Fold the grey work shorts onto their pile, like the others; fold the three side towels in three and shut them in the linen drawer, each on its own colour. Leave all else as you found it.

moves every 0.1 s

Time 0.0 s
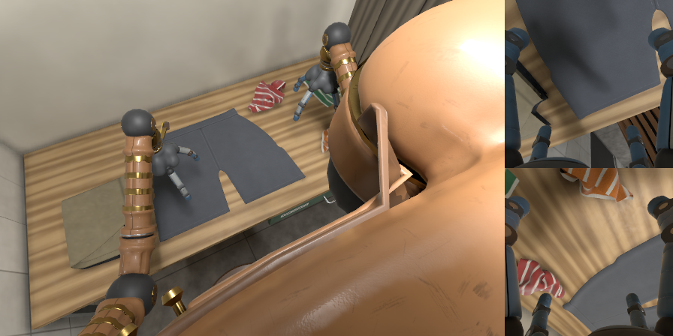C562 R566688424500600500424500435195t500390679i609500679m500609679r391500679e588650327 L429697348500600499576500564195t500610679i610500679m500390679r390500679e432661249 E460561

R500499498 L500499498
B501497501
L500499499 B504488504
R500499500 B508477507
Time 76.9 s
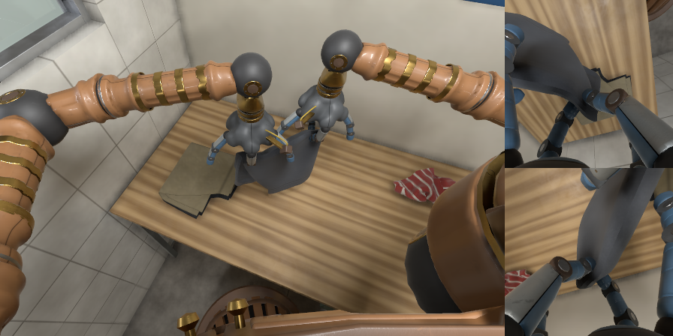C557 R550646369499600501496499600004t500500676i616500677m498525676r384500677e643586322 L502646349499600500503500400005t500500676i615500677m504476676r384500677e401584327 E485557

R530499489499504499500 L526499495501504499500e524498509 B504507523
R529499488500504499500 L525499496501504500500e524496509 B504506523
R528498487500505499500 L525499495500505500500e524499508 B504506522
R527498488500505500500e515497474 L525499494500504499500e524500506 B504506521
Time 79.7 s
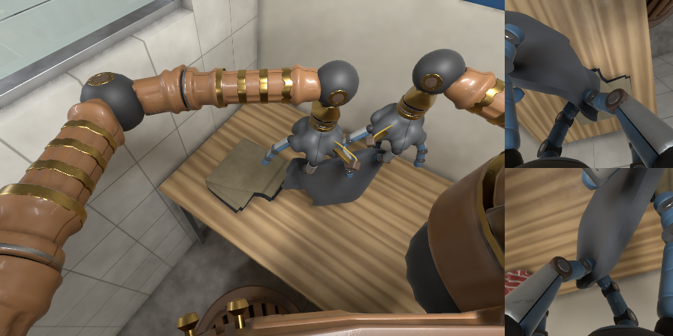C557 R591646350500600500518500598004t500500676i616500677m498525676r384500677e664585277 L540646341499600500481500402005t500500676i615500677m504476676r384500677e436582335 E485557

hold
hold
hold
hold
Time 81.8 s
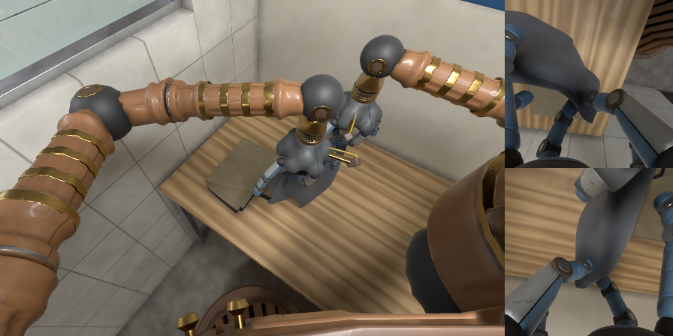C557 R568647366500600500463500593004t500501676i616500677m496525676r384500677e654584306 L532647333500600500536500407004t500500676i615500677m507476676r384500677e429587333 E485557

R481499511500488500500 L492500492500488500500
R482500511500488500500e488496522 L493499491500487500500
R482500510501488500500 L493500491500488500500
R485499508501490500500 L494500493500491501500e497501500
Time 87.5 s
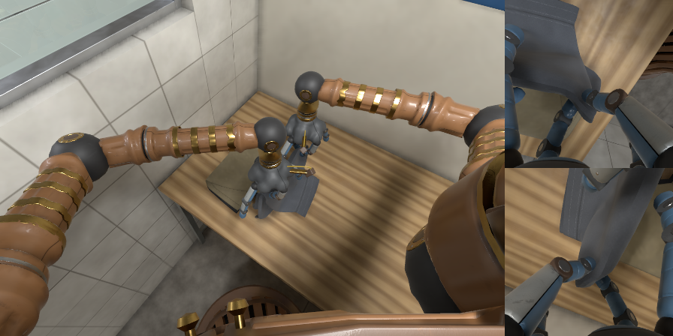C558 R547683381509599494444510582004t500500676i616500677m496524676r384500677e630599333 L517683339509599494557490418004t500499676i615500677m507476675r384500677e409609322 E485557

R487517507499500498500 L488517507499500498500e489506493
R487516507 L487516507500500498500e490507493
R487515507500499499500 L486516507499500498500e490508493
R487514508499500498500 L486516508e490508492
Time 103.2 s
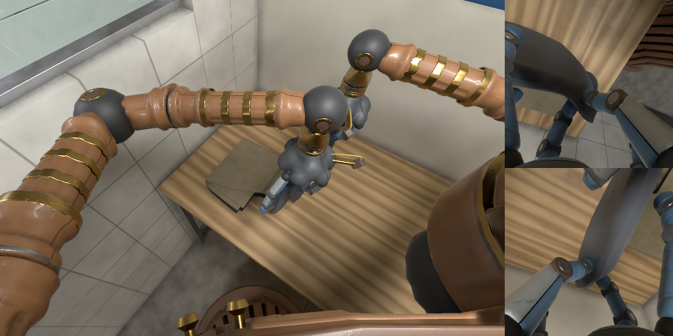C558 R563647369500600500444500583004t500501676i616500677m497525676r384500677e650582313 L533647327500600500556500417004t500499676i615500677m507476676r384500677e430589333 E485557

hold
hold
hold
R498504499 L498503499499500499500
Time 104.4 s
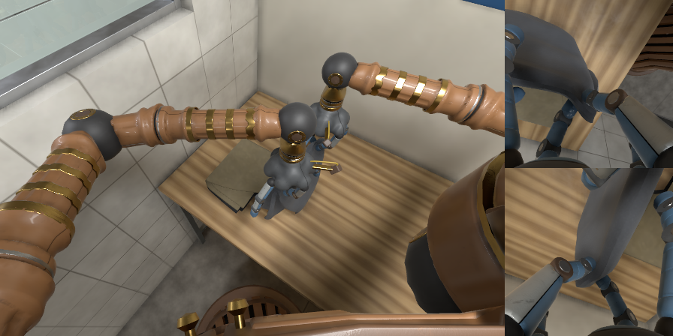C558 R556665374505600496444506583004t500501676i616500677m497525676r384500677e642590323 L526664331504600496555494417004t500499676i615500677m507476676r384500677e419599328 E485557

R484516508 L484516509499500498500e484510493
R484517508500500499500 L484516509e484509493
R484516508499500499500 L484516509499500498500e485508493
R485517508500500499500 L484517509
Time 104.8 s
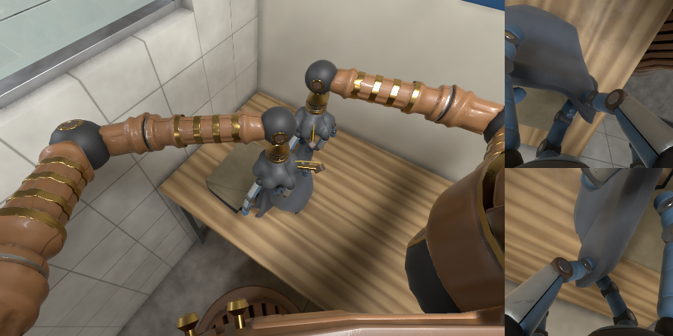C557 R550672378507600494444509582004t500501676i616500677m497525676r384500677e635594330 L520672336507600494555491417004t500499676i615500677m507476676r384500677e411603325 E485557

R486518509500500498500 L484518508499500499500
R486518509 L486518508499500498500
R486518508500500499500 L486519508
R486517508500500498500 L486518508500499498500
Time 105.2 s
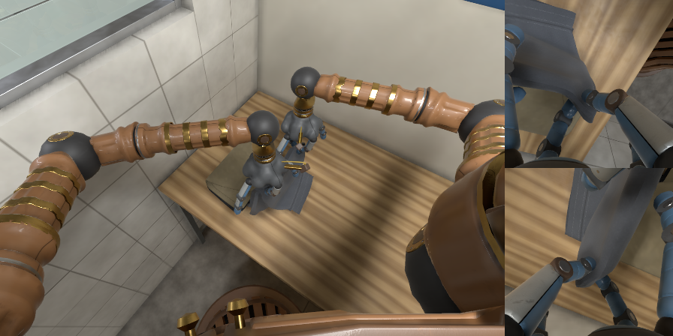C558 R544681382509599493444511582004t500501676i616500677m497525676r384500677e627598335 L514680340509599492555489417004t500499676i615500677m507476676r384500677e406608321 E485557

R486517510500500498500e478506515 L486518509499499498500e490507493
R485518510499500499500e478506514 L485518508499500499500
R485519509499500499500 L484518508499500499500
R485518509500500499500 L483519508499500498500
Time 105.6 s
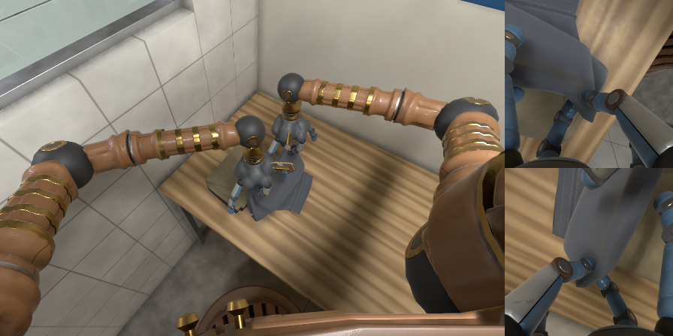C558 R538690387512599490445514582004t500501676i616500677m497524676r384500677e618602341 L507689345511599490555486418004t500499676i615500677m507476676r384500677e401611318 E485557

R485516509500500498500 L483518509
R485515509 L483516509500500498500
R484514510500500499500 L483515510499500498500
R483513511500500499500 L482514510
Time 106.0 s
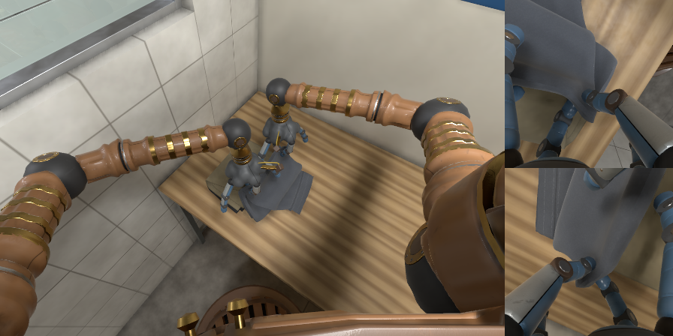C558 R531698392514598489445517582004t500501676i616500677m497524676r384500677e608605346 L500697350514598489554483418004t500499676i615500677m507476676r384500677e396615313 E485557

R482512510 L482513510e494501496
R482512510501501499500 L482513511500501499500e494501497
R482511511500501499500 L483513512e496503497
R481510511 L482512511500500499500e496503496
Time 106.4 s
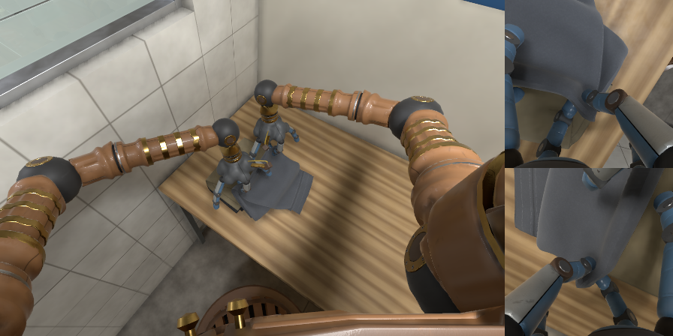C558 R523703397515598488446519582004t500501676i616500677m497524676r384500677e597608350 L493704355515598488553482417004t500499676i615500677m507476676r384500677e393616311 E485557

R481510511 L480510511500500499500
R481509510501500499500 L479509511
R482508510e470501510 L480508512
R481506512500501500500 L480505513499501499500
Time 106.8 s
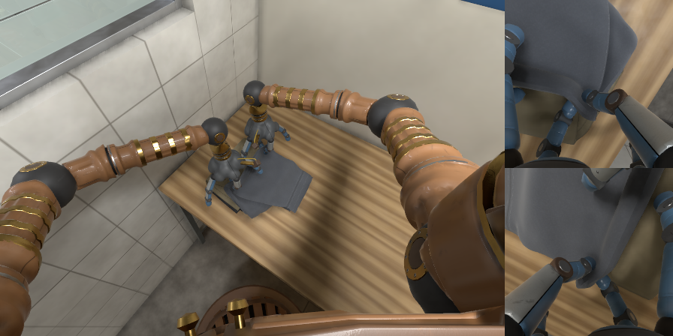C558 R515708403517598488447519582004t500501676i616500677m497525676r384500677e586609353 L485708361516598488553481417004t500499676i615500677m507476676r384500677e391617309 E485557

R479504513500501500500 L479503514
R479503513 L479502514
R479502513501501499500 L479502513500501499500e497496501
R480501512500501499500 L479501512
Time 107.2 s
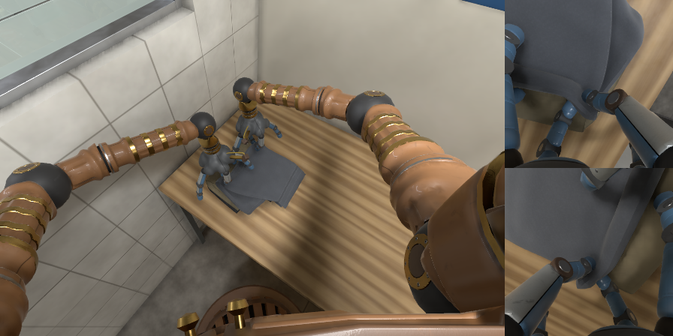C558 R506710409517598486448521583004t500500676i616500677m497525676r384500677e573609356 L476710367518597486551479417004t500499676i615500677m507476676r384500677e389616308 E485557

R479499511 L479500512
R479498512501501499500 L478500513499501499500
R480498513501501499500 L478500512
R484498510 L483501509
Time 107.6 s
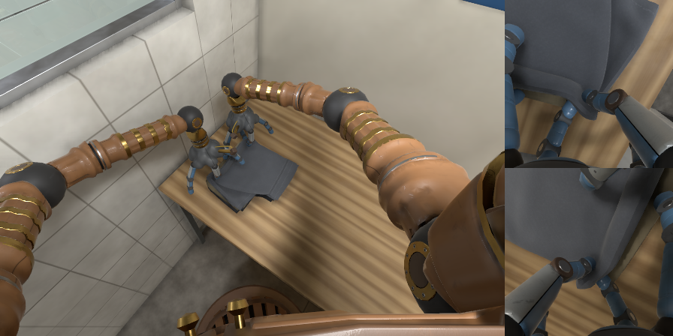C558 R497710415519597485450522583004t500500676i616500677m497525676r384500677e558608358 L466710373519597484550477417004t500499676i615500677m507476676r384500677e387615307 E485557

R489498506 L489501507
R495498503501500500500 L495499503
R499499500
hold
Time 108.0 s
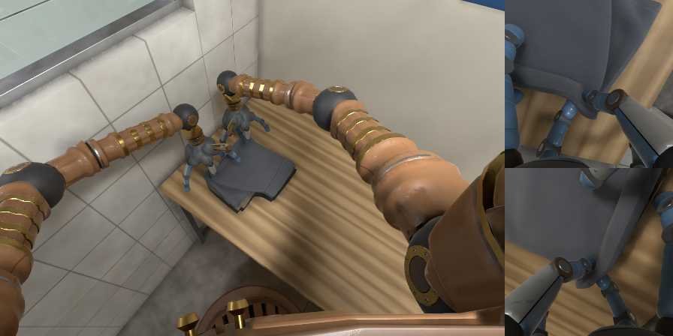C558 R495710417519597485450522583004t500500676i616500677m497525676r384500677e553608358 L463711376519597485550477417004t500499676i615500677m507476676r384500677e387615307 E485557

hold
R502501498 L501502498
R503502497 L502503498
R503501497 L502502498
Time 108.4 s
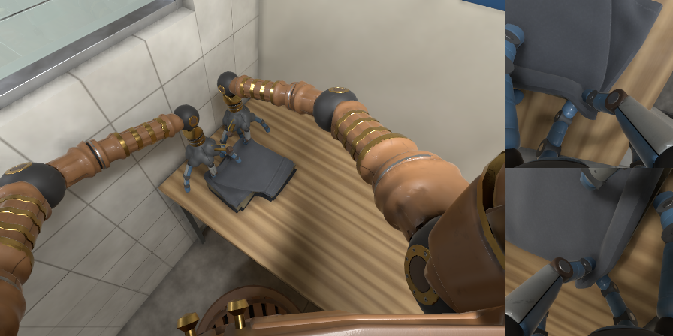C558 R495711416519597486450522583004t500501676i616500677m497525676r384500677e554608358 L464711375519597485550477417004t500499676i615500677m507476676r384500677e387615307 E485557

hold
hold
hold
R501500499499500500500t500511492i502500499m503481490r497500499 Lt500490492i503500499m493519490r497500499
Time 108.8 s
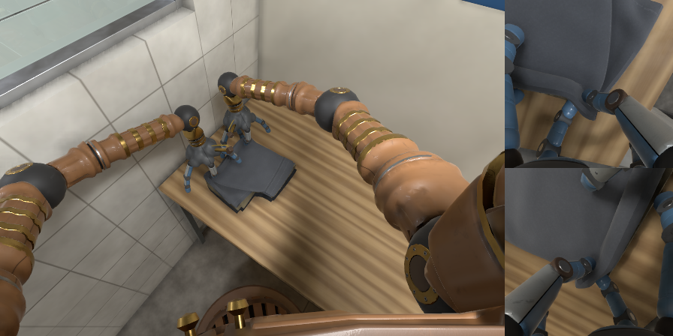C558 R495711416519597486450522583004t500501676i616500677m497525676r384500677e555608358 L464712375519597485550477417004t500499676i615500677m507476676r384500677e387616307 E485557

Rt500490500i514500492m503495497r486500493 Lt500511500i515500493m493506496r487500493
Rt500468504i521500488m503510502r479500488 Lt500529503i518500490m493489502r476500485
R500499498t500465503i521500487m503517504r475500483 Lt500536503i521500487m495482504r479500487
Ri517500487m501519504r484500489 Lt500525501i516500489m498479505r486500490
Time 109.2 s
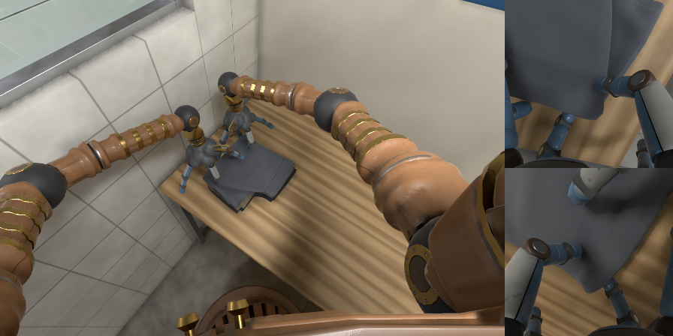C558 R495711416519597485450523583047t500468679i638500664m500535678r360500663e554609357 L464712375519597485550477417047t500532679i638500665m500465678r361500663e387616307 E485557

Rt500486500i511500491m500510502r490500492 Lt500515500i512500490m499489502r492500494
Ri506500495m500503501 Lm500497500r494500495
Li505500496m500501500
Rm500499500
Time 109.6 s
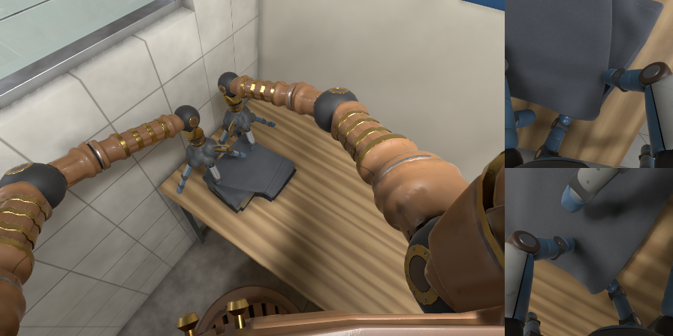C558 R495711416519597485450523583062t500459679i646500658m500541679r355500659e554609357 L464712375519597485550477417063t500541679i644500660m500458679r355500658e387616307 E485557

Li504500496
Li501500499
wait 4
L501499499
hold
hold
hold
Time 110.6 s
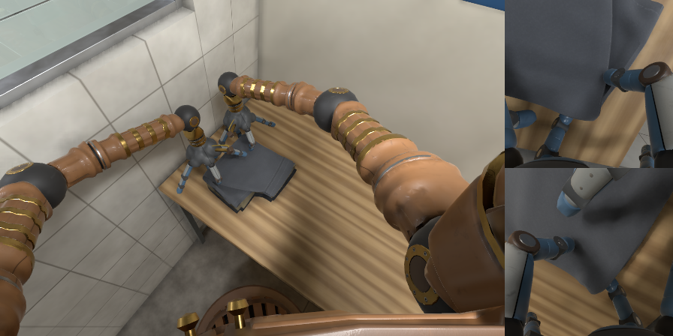C558 R495711416519597485450523583062t500459679i646500658m500541679r355500659e554609357 L464712375519597485550477417063t500541679i646500657m500459679r355500658e387616307 E485557

R500488499e494492503 L499489498e499493503
R499476500e499486506 L499477497500501500500e494488504
R500465500502501501500 L501467497502503501500e493484505
R503460497503502503500 L505461495503505503500e494481507
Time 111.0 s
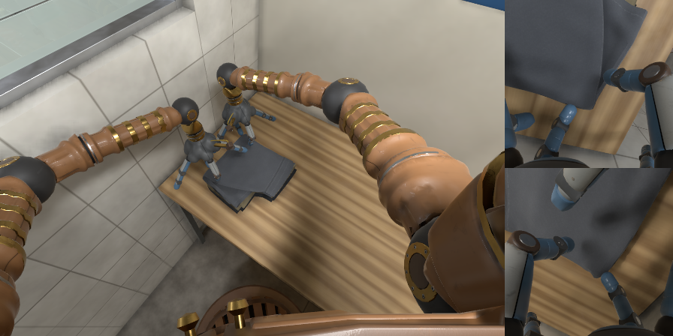C558 R495700416518598487450520584062t500459679i646500658m500541679r355500659e559603359 L465701374517598486548480415063t500541679i646500657m500459679r354500658e384611308 E485557

R509459491504502506500 L511460492505509505500e497477510
R516465484505502507500 L518465487507512506500e501478512
R523473481505504507500 L523473485507513506500e506482512
R528480479504505506500 L523482482506513505500e509487511
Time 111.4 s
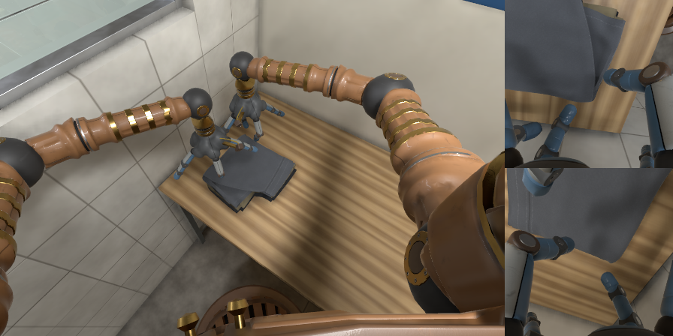C558 R502686410507600495453508588062t500459679i646500658m500541679r355500659e582599358 L472687369507600495533493406063t500541679i646500657m500459679r354500658e383601312 E485557

R531485476502506504500 L524489481503512503500e511492510
R533487472500507502500 L523491481501511501500e512496509
R534489469499507500500 L522492481501510500500e511497508
R534490468500507500500 L521493481501509500500
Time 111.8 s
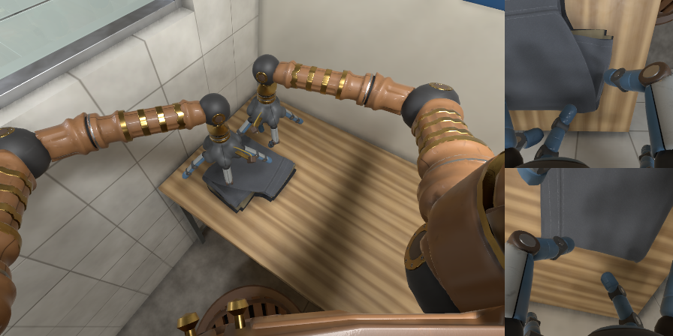C558 R517680398504600497462504592062t500459679i646500658m500541679r355500659e603600350 L482683361504600497516497401063t500541679i646500657m500459679r354500658e386598316 E485557

R534490467500507500500 L519494481500509501500
R534491466499506500500 L519495482500508501500
R534493465499505500500e535503475 L518495483501508500500
R533495464499505500500e535501473 L515496484501508500500
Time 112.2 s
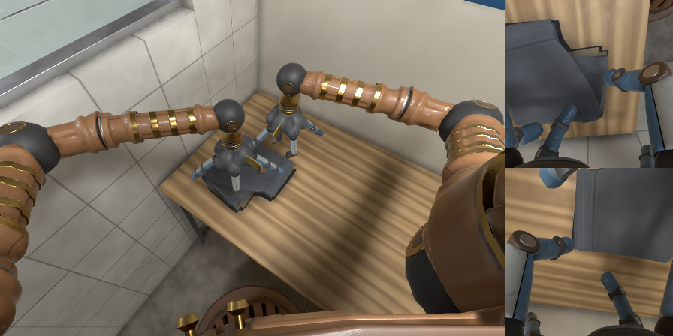C558 R532677383503600498470503595062t500459679i646500658m500541679r355500659e621601339 L490681354503600498503498400063t500541679i646500657m500459679r354500658e391597319 E485557

R533495463500506500500e533502470 L514496484500507500500
R532495462500505500500e532502468 L515497485500506500500
R532496462499505500500e531501466 L515498485500507501500
R532497463499505500500e530501465 L513499486501507501500
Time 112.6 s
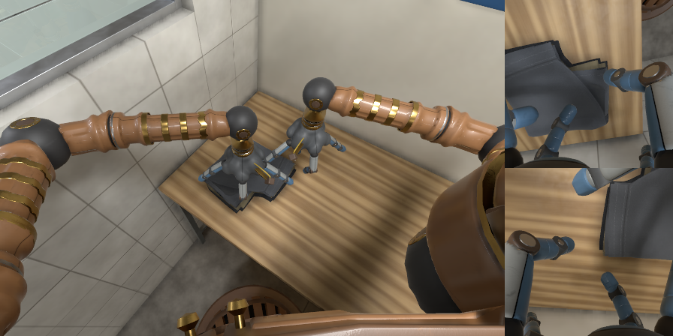C557 R547675367502600499478502598062t500459679i646500658m500541679r355500659e637602323 L497681348501600498493498400063t500541679i646500657m500459679r354500658e396597322 E485557

R533498464499504500500e529500463 L512499487501506500500
R533499465499504500500e527499460 L512499487500506500500
R532499465500504500500e526497458 L511498488500506500500
R532499464500504500500e525496456 L511498488501505500500
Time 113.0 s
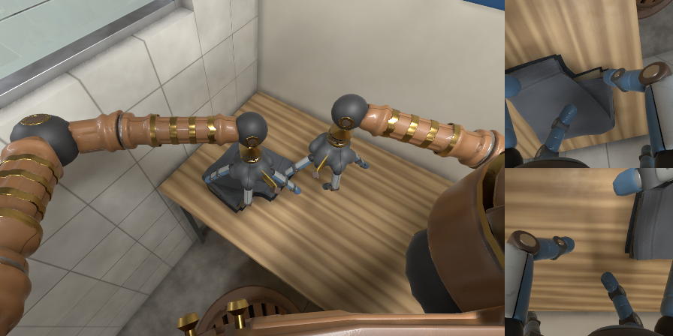C557 R562675352501600500484500599062t500459679i646500658m500541679r355500659e650601304 L502680343501600499483499401063t500541679i646500657m500459679r354500658e399596324 E485557

R532497464499504500500e523493453 L511498487501505500500
R532495464499504500500e521490450 L511498487500506500500
R533498463500504500500e519489447 L511499487500505500500
R532501464500504500500i502499498e517488447 L509500488501504500500
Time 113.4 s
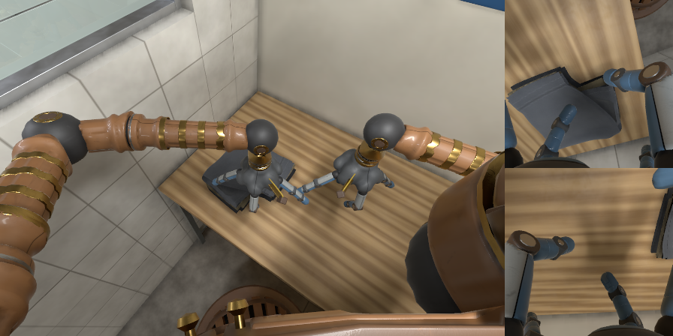C557 R576674336500600500492500600062t500459679i647503656m500541679r355500659e660598280 L508680338501600500475500403063t500541679i648501655m500459679r354500658e404596326 E485557

R525500471i499497500e514479462 L506500492501503501500
R517500479499500500500e511471480 L503500495500502500500i497498503
R508500488i499495501e506479493 L501500498i496497503
Ri501496500e502492500
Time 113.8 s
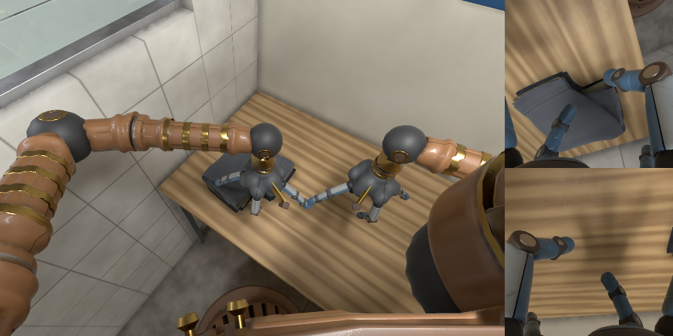C557 R583675329500600500494500600062t500459679i646499657m500541679r355500659e665589268 L509680336500600501471501404063t500541679i644500659m500459679r354500658e406596327 E485557

R499499499i500499500 Li500500499
Ri499501501 Li500501500
Li499500501
Ri500502500 Li499500501 B500500497
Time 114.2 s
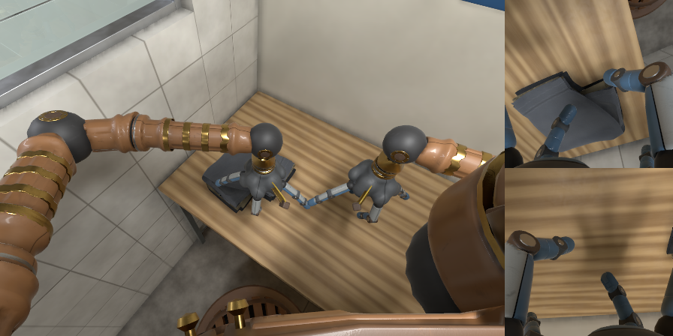C557 R583675329500600499493501600062t500459679i646500658m500541679r355500659e665588268 L509680336500600500472500404063t500541679i643500659m500459679r354500658e406597326 E485557

Ri500501500 Li502500498 B500500492
Li503500498 B500501486
B500501479
B500501473
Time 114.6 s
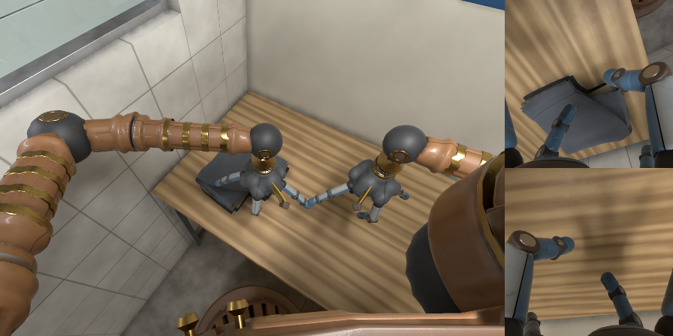C557 R583675329500600499493501600062t500459679i646500658m500541679r355500659e665588269 L509680336500600500472500404063t500541679i646500658m500459679r354500658e405597325 E485557

B499502468
Li501500499 B499502463
B500502457
Ri501499500 B500502452
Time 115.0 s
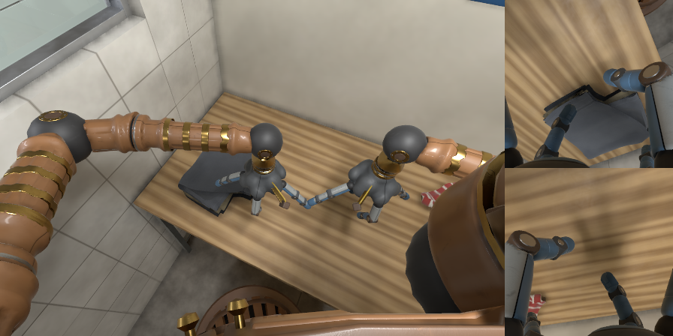C557 R583675329500600499493501600062t500459679i646500658m500541679r355500659e664588271 L509680336500600500472500404063t500541679i646500658m500459679r354500658e404597325 E485557

B499502448
B499503443
Ri499500501 B500503438
Ri499500501 B500503434
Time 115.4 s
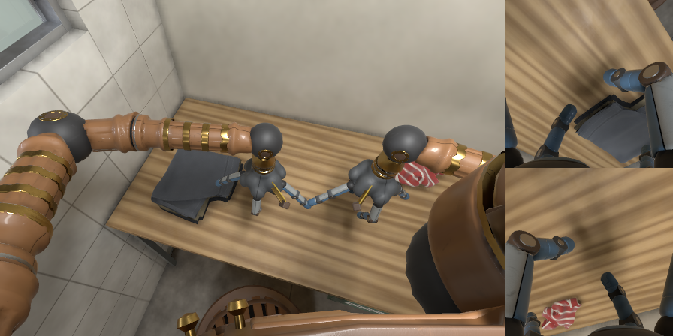C557 R583675329500600499493501600062t500459679i646500658m500541679r355500659e664588272 L509680336500600500472500404063t500541679i646500657m500459679r354500658e403597324 E485557

Ri499500501 B499503431
L499499499500500500500 B499503428
L499499498 B500504426
B500504423
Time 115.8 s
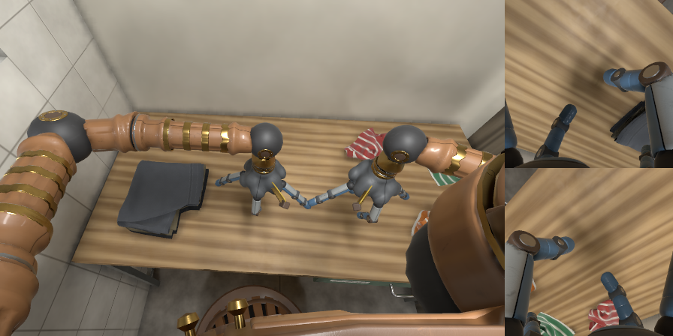C557 R583675329500600499493501600062t500459679i645500658m500541679r355500659e664588272 L509680336500600500472500404063t500541679i646500657m500459679r354500658e403596324 E485557

Ri501501499 B499504421
Li499500500 B499503419
Ri501500499 B499504418
B499504417
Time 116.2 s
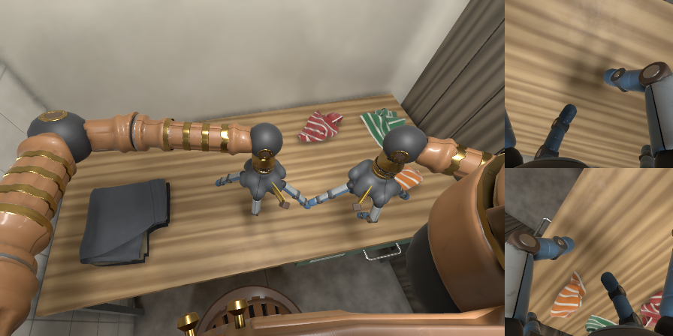C557 R583675329500600499493501600062t500459679i645500659m500541679r355500659e663588273 L509680336500600500472500404063t500541679i645500658m500459679r354500658e403596323 E485557

Ri502500498 Li501500500 B500504417
Li502500498 B500504418
Li501500500 B499504418
B499504419
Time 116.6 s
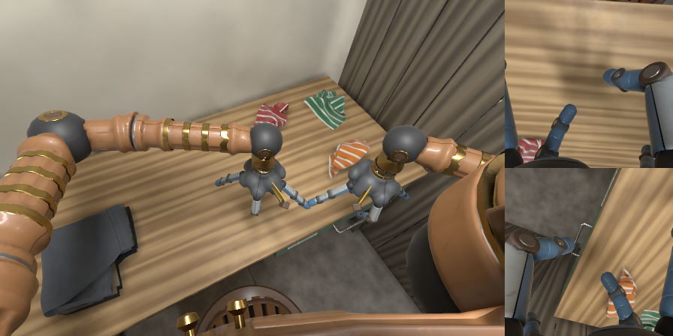C557 R583675329500600499493501600062t500459679i644500659m500541679r355500659e664588273 L509680336500600500472500404063t500541679i644500659m500459679r354500658e403596323 E485557

Li503500498 B500504421
Li502500498 B500503423
B499503425
B499503428
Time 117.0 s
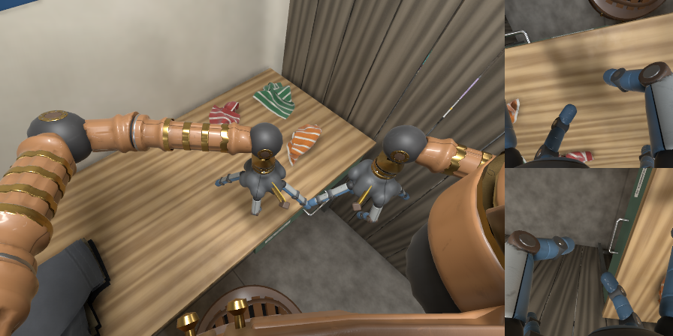C557 R583675329500600499493501600062t500459679i644500659m500541679r355500659e664588272 L509680336500600500472500404063t500541679i646500657m500459679r354500658e403596324 E485557

B499503431
B500503434
B500503438
B499503443
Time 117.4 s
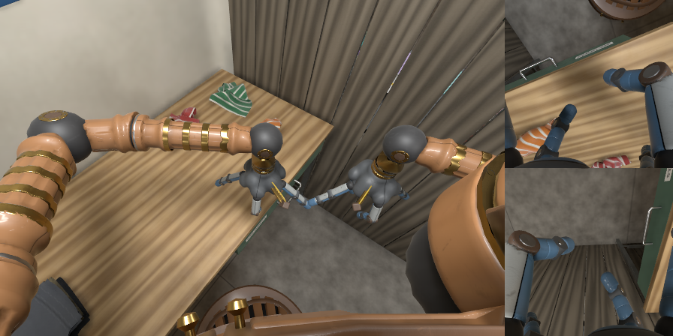C557 R583675329500600499493501600062t500459679i644500659m500541679r355500659e664588271 L509680336500600500472500404063t500541679i646500657m500459679r354500658e403597324 E485557

B499503447
B500502452
B500502457
B499502462
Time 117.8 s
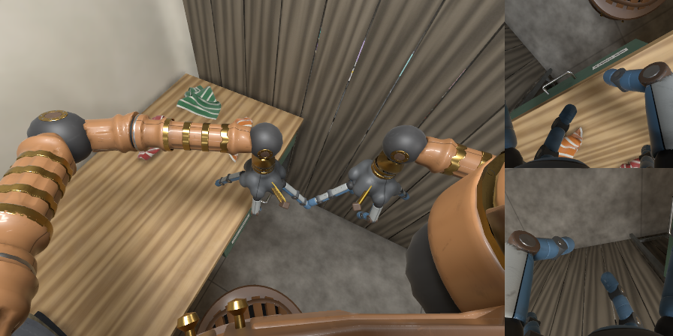C557 R583675329500600499493501600062t500459679i644500659m500541679r355500659e664588270 L509680336500600500472500404063t500541679i646500657m500459679r354500658e404596325 E485557

B499501468
B500501474
B500501479
B500501485
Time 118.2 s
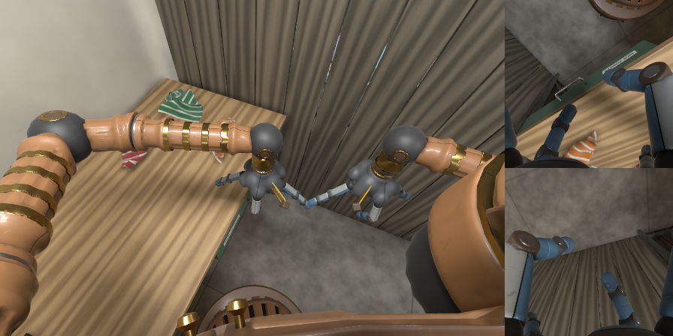C557 R583675329500600499493501600062t500459679i644500659m500541679r355500659e665588269 L509680336500600500472500404063t500541679i646500657m500459679r354500658e405597326 E485557

B500501491
hold
hold
hold
hold
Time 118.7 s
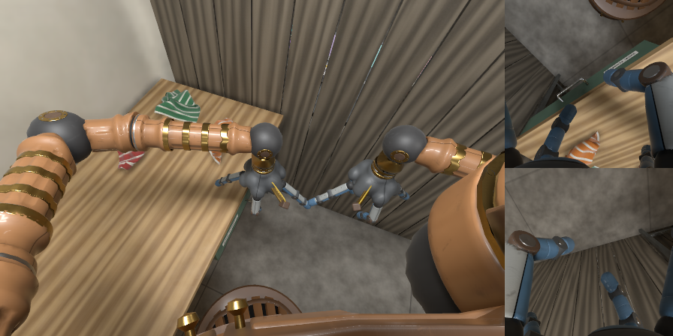C557 R583675329500600499493501600062t500459679i644500659m500541679r355500659e665588268 L509680336500600500472500404063t500541679i646500657m500459679r354500658e406597326 E485557

R498503505501498501500t500504500i502500498m500496500e501491509 L491497500
R496508512502495503500t500510500m500490500e502481517 L480494502500501500500
R495513519503493504500t500504499m500496499r499500499e502476522 L467491505500502500500
R495518524504491506500t500510496i499500500m500486495r502500501e500486517 L458489507500502500500
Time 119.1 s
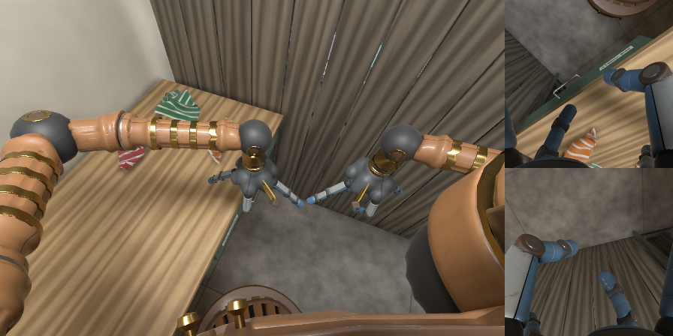C557 R581679335496600501486498599048t500466679i643500660m500534679r355500659e665582274 L501678338500600500470500404063t500541679i646500657m500459679r354500658e398594324 E485557

R493521527505489507500t500504500i503500497m500496500r499500499e497503511 L456489508500502500500
R491523526505489507500t500506498i502500498m500492497r499500499e496514509 L457492509500502501500
R487524523506489507500t500498502i506500495m500503502r495500496e494520508 L458492508500503501500
R482526520507488508500t500501500i504500496m500498500e493524507 L459492507500503501500
